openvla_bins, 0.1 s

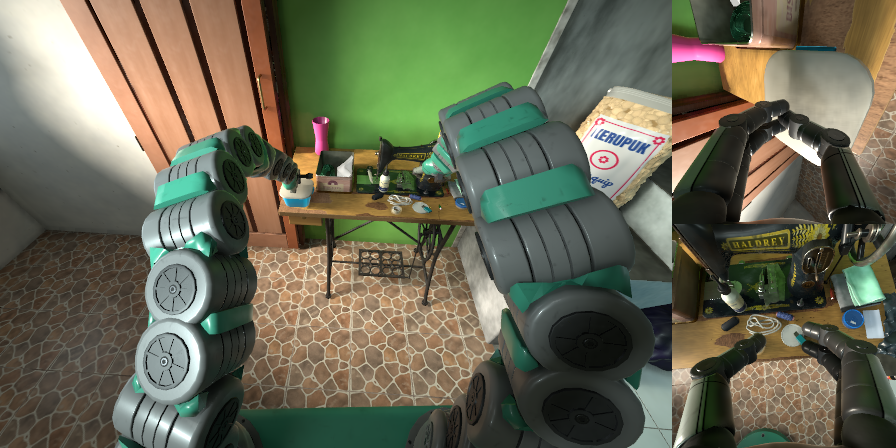R 316 -163 922, 7 8 99, 99 9 -8, 39, tips 0 -29 145, 12 28 147, -12 28 147. L -157 -163 1061, 5 3 100, -5 100 -2, 0, tips 0 2 143, 12 -2 145, -12 -2 145. Camera 1493, 0 -70 -71

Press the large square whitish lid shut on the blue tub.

128 128 128 128 128 128 80 128 128 128 128 128 128 128 128 128 128 129 129 128 128 128 0 128 128 128 128 128 128 128 128 128
